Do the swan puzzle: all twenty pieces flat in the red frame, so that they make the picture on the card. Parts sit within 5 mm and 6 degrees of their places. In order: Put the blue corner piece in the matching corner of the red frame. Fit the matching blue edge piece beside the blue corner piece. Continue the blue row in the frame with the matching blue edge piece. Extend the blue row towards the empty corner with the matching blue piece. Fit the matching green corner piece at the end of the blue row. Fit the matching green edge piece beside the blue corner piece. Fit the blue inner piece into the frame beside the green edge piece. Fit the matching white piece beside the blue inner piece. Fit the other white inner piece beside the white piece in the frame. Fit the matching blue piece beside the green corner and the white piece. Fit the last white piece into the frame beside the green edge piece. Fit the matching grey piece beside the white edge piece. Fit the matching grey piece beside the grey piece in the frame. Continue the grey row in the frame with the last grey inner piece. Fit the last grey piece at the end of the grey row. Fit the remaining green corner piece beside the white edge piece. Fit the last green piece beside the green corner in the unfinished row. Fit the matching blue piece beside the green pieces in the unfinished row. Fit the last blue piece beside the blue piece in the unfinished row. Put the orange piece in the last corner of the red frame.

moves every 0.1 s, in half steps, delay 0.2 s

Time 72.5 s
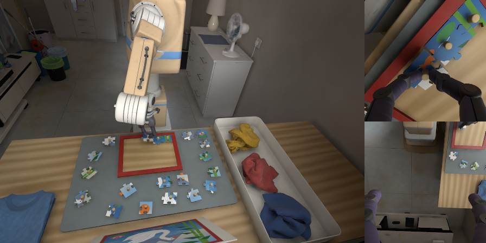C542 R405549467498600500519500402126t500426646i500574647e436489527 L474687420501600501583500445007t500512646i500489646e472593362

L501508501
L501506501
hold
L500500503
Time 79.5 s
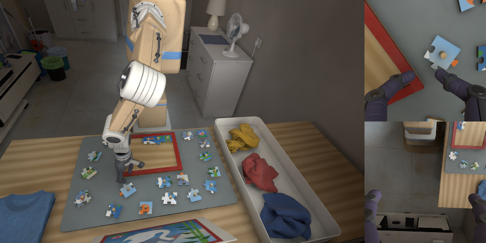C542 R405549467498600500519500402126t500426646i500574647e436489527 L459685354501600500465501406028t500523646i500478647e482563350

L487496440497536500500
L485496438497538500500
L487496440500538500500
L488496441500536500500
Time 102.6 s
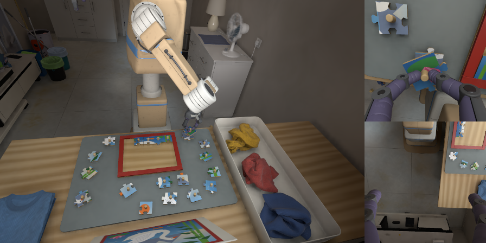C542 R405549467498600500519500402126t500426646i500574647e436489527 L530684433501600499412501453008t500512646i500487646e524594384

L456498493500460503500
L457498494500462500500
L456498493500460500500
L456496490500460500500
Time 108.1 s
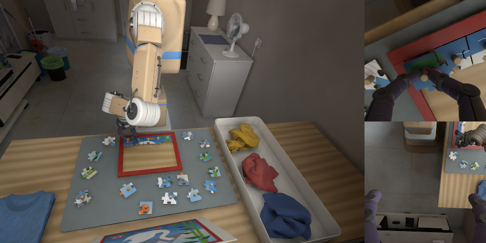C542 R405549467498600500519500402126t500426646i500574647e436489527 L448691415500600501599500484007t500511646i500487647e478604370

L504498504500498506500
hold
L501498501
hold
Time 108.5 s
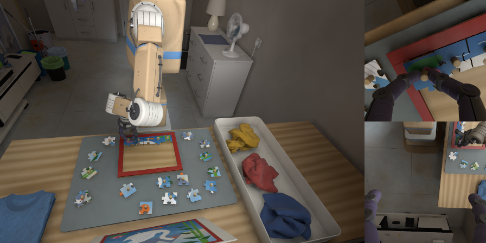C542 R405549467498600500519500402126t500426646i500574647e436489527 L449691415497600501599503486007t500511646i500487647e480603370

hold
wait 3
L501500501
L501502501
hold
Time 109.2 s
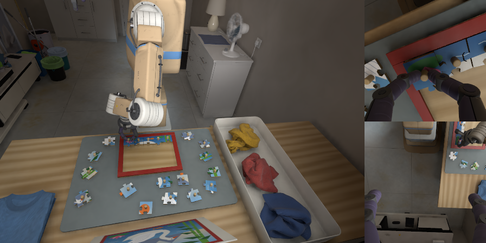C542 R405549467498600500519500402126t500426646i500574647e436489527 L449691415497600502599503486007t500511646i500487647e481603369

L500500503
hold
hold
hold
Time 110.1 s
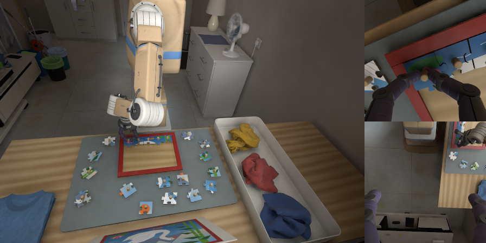C542 R405549467498600500519500402126t500426646i500574647e436489527 L449692416497600502599503486007t500511646i500487647e481603370

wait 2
Lt500498500i500503499
Lt500499500i500500501
Lt500502500i500498500
Lt500505500i500496500
Lt500512500i500490499
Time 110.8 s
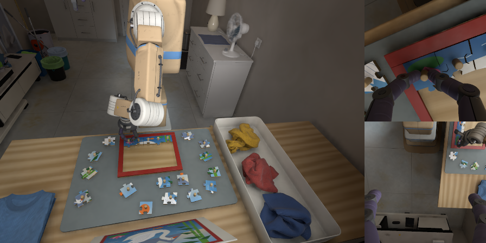C542 R405549467498600500519500402126t500426646i500574647e436489527 L448693416497600502599503486009t500512646i500486648e481603370

Lt500513500i500492500
Lt500511500
Lt500507500i500498500
Lt500504500
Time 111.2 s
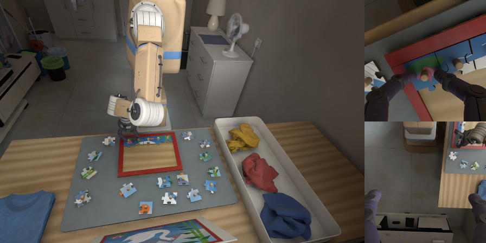C542 R405549467498600500519500402126t500426646i500574647e436489527 L448693416497600502599503486029t500524646i500478647e481603370

L501494501
L501488501t500501500
L500482503t500497500
L500474503t500496500
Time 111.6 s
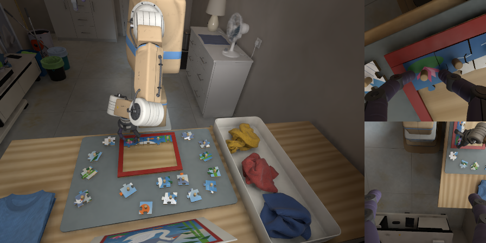C542 R405549467498600500519500402126t500426646i500574647e436489527 L449692416497600502599503486033t500528646i500477647e481603370

L500470503t500496500
L501470501
L503476503
L503484503
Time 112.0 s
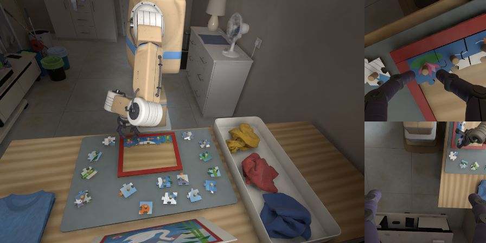C542 R405549467498600500519500402126t500426646i500574647e436489527 L448687416497600502599503486029t500523646i500477647e479602369

hold
hold
hold
L510496501499502501500
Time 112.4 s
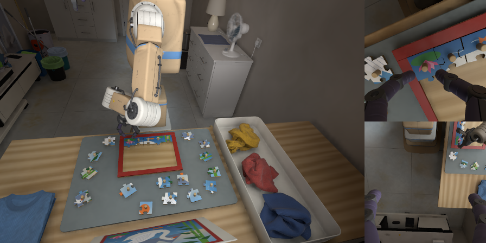C542 R405549467498600500519500402126t500426646i500574647e436489527 L449685416497600502599503486029t500523646i500477647e479602369

L520496499499508501500
L538498496500518500500
L555498493499526499500
L569498492500532500500
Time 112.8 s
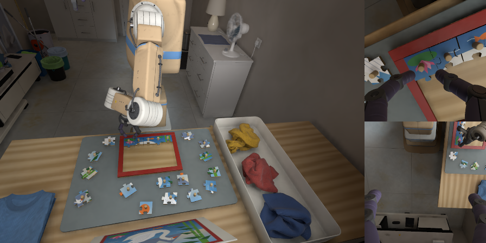C542 R405549467498600500519500402126t500426646i500574647e436489527 L453685415497600501598503480029t500523646i500477647e482600367

L577496491500534500500
L582496490499536501500
L582494490500538503500
L581494487500538503500
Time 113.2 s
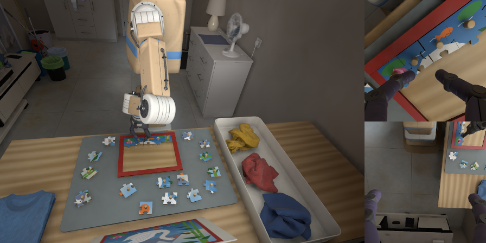C542 R405549467498600500519500402126t500426646i500574647e436489527 L469685413498600501590502456029t500523646i500477647e493590362

L581496487499538501500
L580498486499538501500
L581498487499540501500
L581498487499540501500
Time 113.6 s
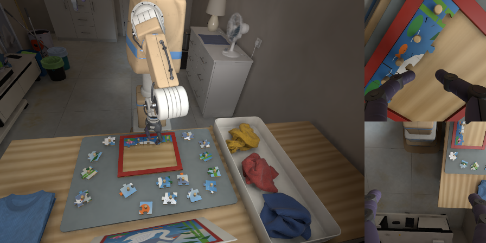C542 R405549467498600500519500402126t500426646i500574647e436489527 L486685410499600502575502434029t500523646i500477647e502582360

L581498487499538501500
L584498487499538501500
L584498490499538501500
L583498491497538500500
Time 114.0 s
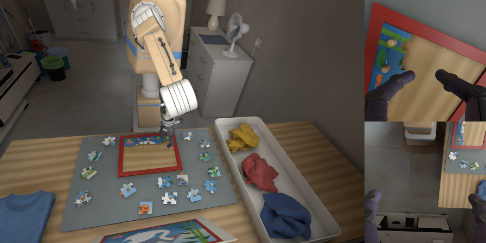C542 R405549467498600500519500402126t500426646i500574647e436489527 L503685407499600502553502415029t500523646i500477647e507578360

L583498491497538500500
L583496491499538499500
L583496491499538499500
L582498490499538499500
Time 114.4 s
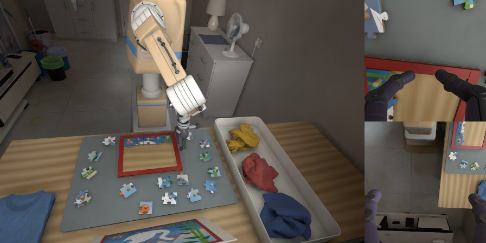C542 R405549467498600500519500402126t500426646i500574647e436489527 L518685405499600502531502405029t500523646i500477647e511577362

L580498488499538499500
L583498488499538499500
L580498488497538500500
L572496492497534500500
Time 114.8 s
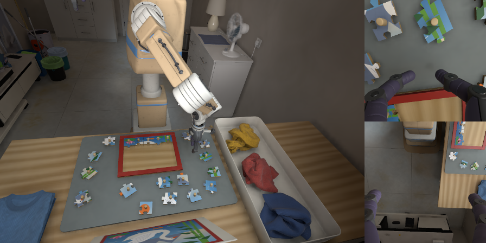C542 R405549467498600500519500402126t500426646i500574647e436489527 L538685401500600501500501400029t500523646i500477647e517577366

L562496494499528499500
L545502495499520499500
L530506497499514499500
L513512501
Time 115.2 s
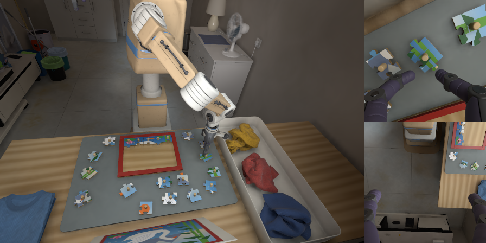C542 R405549467498600500519500402126t500426646i500574647e436489527 L550685399500600500481500402029t500523646i500477647e521578369

L503516500
L499520501
L500520503
L500520500
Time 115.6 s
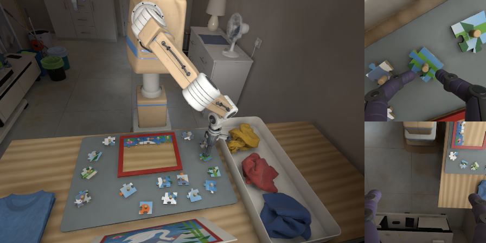C542 R405549467498600500519500402126t500426646i500574647e436489527 L553688399500600500476500403029t500523646i500477647e523580372

L500518503
L500514503
L501508501e493512502
hold
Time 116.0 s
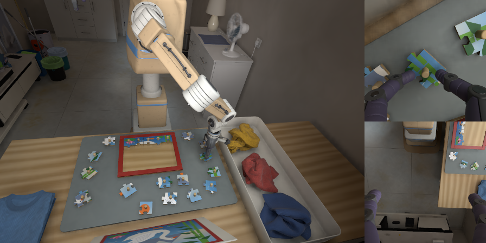C542 R405549467498600500519500402126t500426646i500574647e436489527 L553693399500600500477500403029t500523646i500477647e524583374

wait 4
L499498501
hold
hold
hold
L497500503
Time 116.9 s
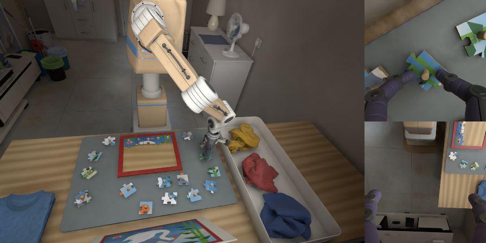C542 R405549467498600500519500402126t500426646i500574647e436489527 L553694399501600500477500403029t500523646i500477647e523584374

L496502504t500496501i500506500
hold
Lt500495500i500506500
Lt500494500i500506500
Lt500494500i500506500
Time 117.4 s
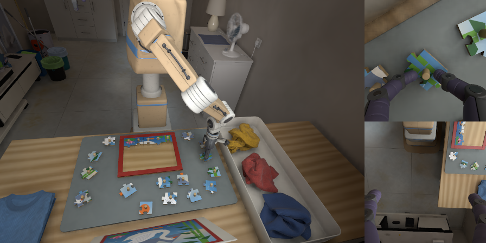C542 R405549467498600500519500402126t500426646i500574647e436489527 L553695399501600500477500403021t500520647i500482647e523585374

Lt500494500i500506500
Lt500494500i500506500
Lt500499500i500503500
Lt500496498i500506497
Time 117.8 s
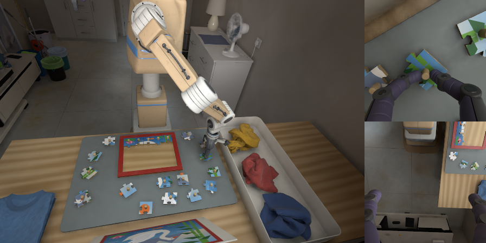C542 R405549467498600500519500402126t500426646i500574647e436489527 L553694399501600500477500403009t500513647i500488647e523585374

Lt500493496i500511495
Lt500490495i500514493
Li500513494
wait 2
L501486501
L501474501
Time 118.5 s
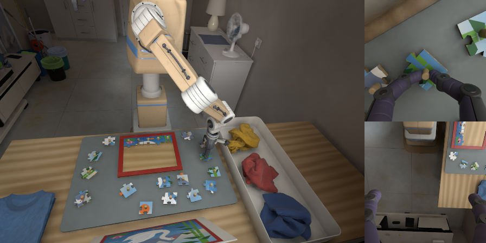C542 R405549467498600500519500402126t500426646i500574647e436489527 L553695399501600500477500403007t500512646i500489646e523585374

L500462503
L499456501
L495460503500496500500
L488468505500492500500
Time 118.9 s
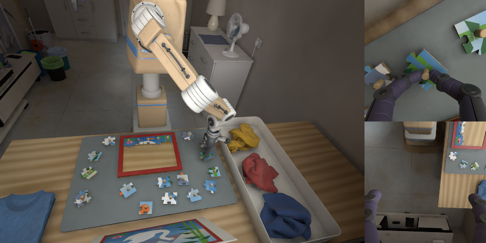C542 R405549467498600500519500402126t500426646i500574647e436489527 L553689399501600500477500403007t500512646i500489646e522581371

L476480508500484500500
L465492512500476500500
L455498514500468503500
L448498513500464503500
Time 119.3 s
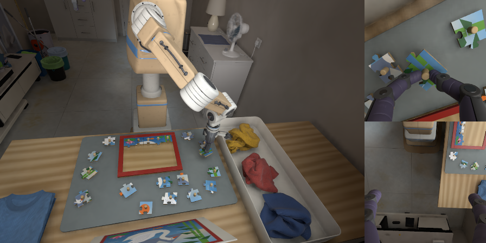C542 R405549467498600500519500402126t500426646i500574647e436489527 L549684400502600500485500401007t500512646i500489646e520578368

L447498514501464501500
L445498513500464500500
L447498514500462500500
L447498514500462500500
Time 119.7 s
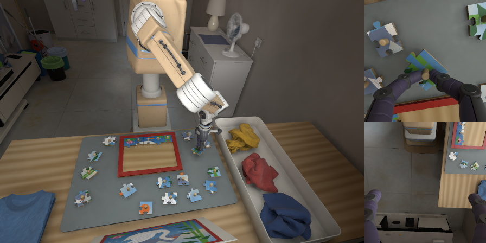C542 R405549467498600500519500402126t500426646i500574647e436489527 L538684403501600500510500401007t500512646i500489646e517578366

L448498516500464500500
L448498516501464501500
L449498518501464501500
L447498517500462500500
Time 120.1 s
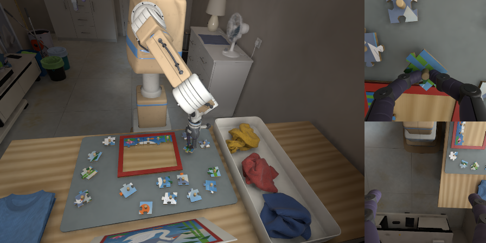C542 R405549467498600500519500402126t500426646i500574647e436489527 L527684406501600500537500407006t500512646i500489646e515578364

L450496514500464500500
L447496514500464500500
L448498516500464500500
L447498517500464500500t500493497i500512495
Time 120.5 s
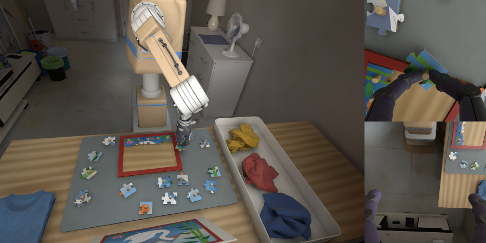C542 R405549467498600500519500402126t500426646i500574647e436489527 L516684409501600501560500420006t500512646i500489646e513579363

L454498515500468500500t500495498i500508497
L460498512500470500500t500496499i500506498
L472498510500480500500
L483500507500488500500
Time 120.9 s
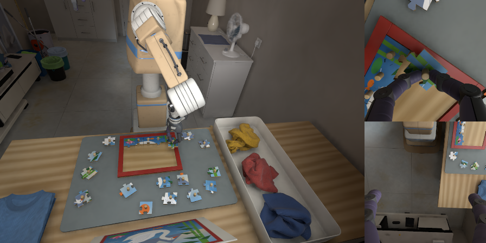C542 R405549467498600500519500402126t500426646i500574647e436489527 L505684411501600501578500438007t500513646i500489647e511581363

L493504505
L500508503
L500510503
L500512503
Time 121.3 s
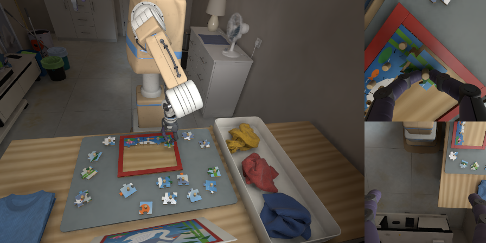C542 R405549467498600500519500402126t500426646i500574647e436489527 L502685412501600501583500444008t500513646i500489647e510582364

L500512503
L501510501
L501510501
L500508503
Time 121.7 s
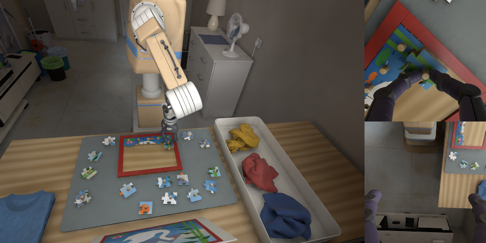C542 R405549467498600500519500402126t500426646i500574647e436489527 L501688412501600501583500444008t500513646i500489647e510584365

L500506503
hold
L501500501
hold
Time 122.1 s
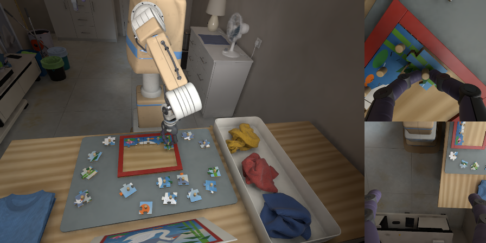C542 R405549467498600500519500402126t500426646i500574647e436489527 L501690412501600501583500444008t500513646i500489647e510585365

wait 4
L503496503
hold
hold
hold
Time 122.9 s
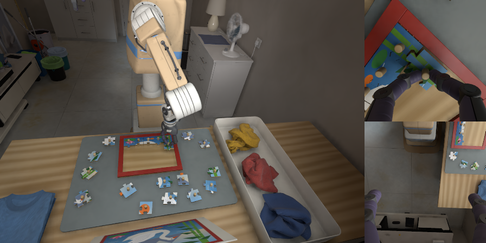C542 R405549467498600500519500402126t500426646i500574647e436489527 L502690412501600501583500444008t500513646i500489647e510585365

L502500504499498501500
L500500506499496501500
L502500504
L503500503
hold
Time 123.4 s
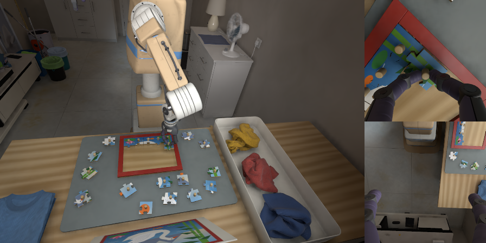C542 R405549467498600500519500402126t500426646i500574647e436489527 L501691412500600501584500445008t500513646i500489647e511585366

hold
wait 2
L499498501
L499500501
hold
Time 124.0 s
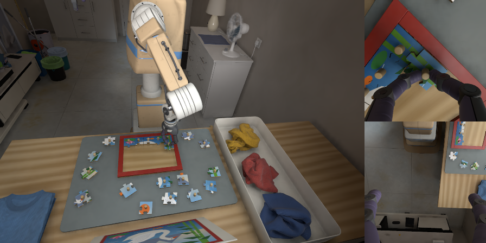C542 R405549467498600500519500402126t500426646i500574647e436489527 L502691412500600501584500445008t500513646i500489647e511585366

L500502503
hold
hold
L501498501
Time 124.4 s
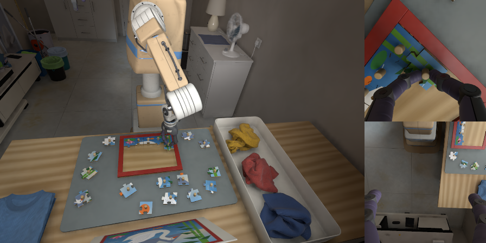C542 R405549467498600500519500402126t500426646i500574647e436489527 L501692412500600500584500445008t500513646i500489647e511586366

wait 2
L503500503
L503502503
L503502503
hold
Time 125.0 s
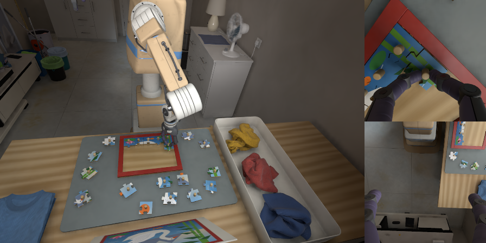C542 R405549467498600500519500402126t500426646i500574647e436489527 L502692412500600500584500445008t500513646i500489647e511586366

L502500504
hold
hold
L501498501t500496499i500506498
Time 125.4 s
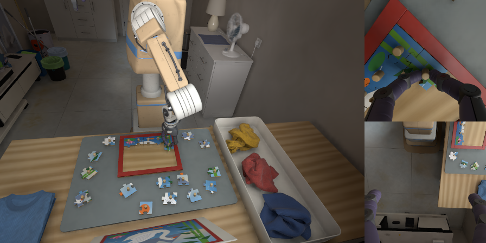C542 R405549467498600500519500402126t500426646i500574647e436489527 L502693413500600500584500445008t500513646i500489647e511587367

Lt500499499i500502499
Lt500501500i500499500
Lt500503500i500497500
Lt500505500i500495500
Lt500511500i500489500
Lt500511500i500491500
Lt500509500
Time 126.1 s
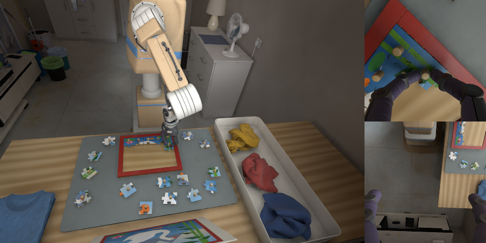C542 R405549467498600500519500402126t500426646i500574647e436489527 L502693412500600500584500445019t500519646i500483647e511586366

Lt500502500i500497500
Lt500498500i500498500
Lt500496500
L500496503t500497499i500504499
L501492501t500495498i500510497
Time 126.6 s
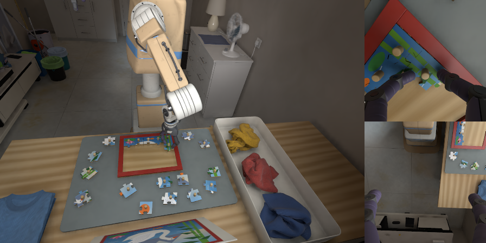C542 R405549467498600500519500402126t500426646i500574647e436489527 L502693412500600500584500445030t500524646i500477647e511586366

L501484501t500499500i500501500
L501478501t500501501i500497501
L501472501t500502501
L501470501
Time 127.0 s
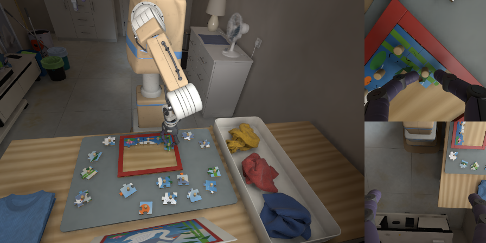C542 R405549467498600500519500402126t500426646i500574647e436489527 L502690412500600501584500445025t500522646i500480646e511585366

L502472504500500500500
L500480503
L501488501
hold
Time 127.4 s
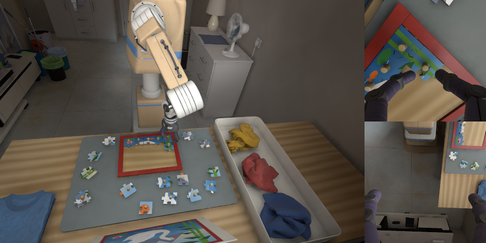C542 R405549467498600500519500402126t500426646i500574647e436489527 L502685412500600501584500446028t500523646i500478647e511582364

hold
hold
L500498494
L499498483
L498498466
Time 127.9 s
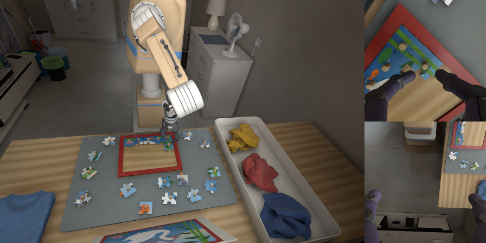C542 R405549467498600500519500402126t500426646i500574647e436489527 L502685412500600501584500445028t500523646i500478647e510582364

L499496448500502500500
L498496431500504500500
L497498422
L498498421500502500500
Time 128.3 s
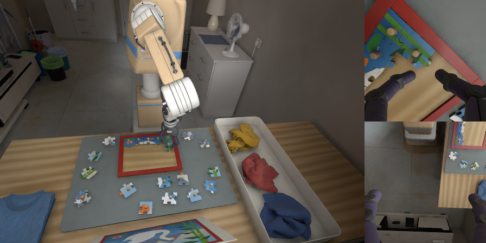C542 R405549467498600500519500402126t500426646i500574647e436489527 L501685401500600500583500444028t500523646i500478647e504575358

L498496418500502500500
L497496419500504500500
L497496419
L497498419500502500500
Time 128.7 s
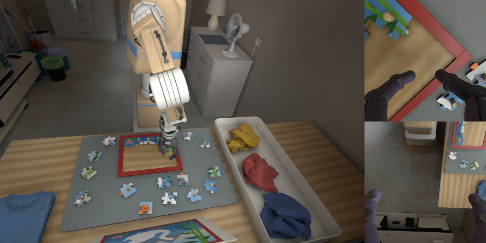C542 R405549467498600500519500402126t500426646i500574647e436489527 L500685386500600501582500443028t500523646i500478647e499568354

L497498422500504500500
L499496426
L498496439
L499500456500502500500
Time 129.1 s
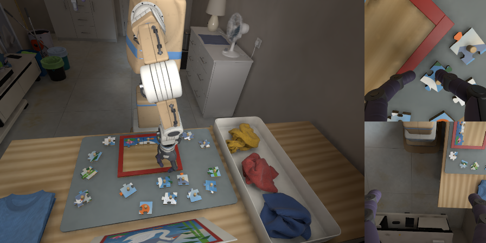C542 R405549467498600500519500402126t500426646i500574647e436489527 L500685367500600501581500441028t500523646i500478647e493560351

L499504475
L501510490
L501516499
L501520501
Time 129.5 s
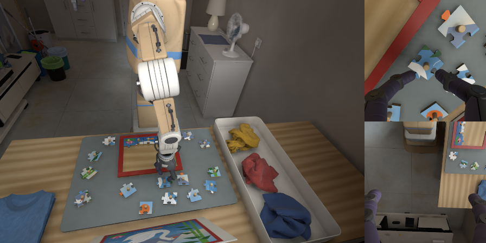C542 R405549467498600500519500402126t500426646i500574647e436489527 L499686360500600501580501440028t500523646i500478647e493560351

L502522504
L500522503
L501520501499500499500
L501514501
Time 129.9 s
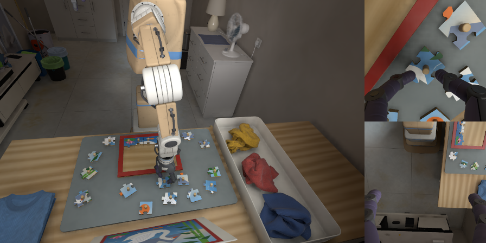C542 R405549467498600500519500402126t500426646i500574647e436489527 L499691360500600501580501440028t500523646i500478647e495564352

L500506503
hold
L501498501
hold
